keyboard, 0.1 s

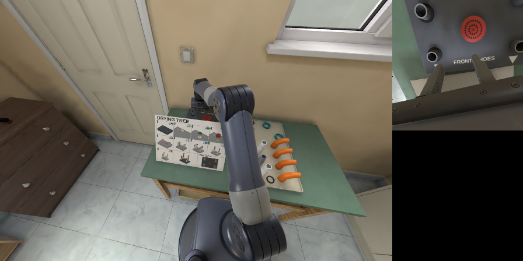R 27 589 626, 0 99 15, 100 1 -7, 53. Base. Head 10 51. Camera 769, 0 77 63, 100 0 0

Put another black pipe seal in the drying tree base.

> d21 r3 s7 q2 z10
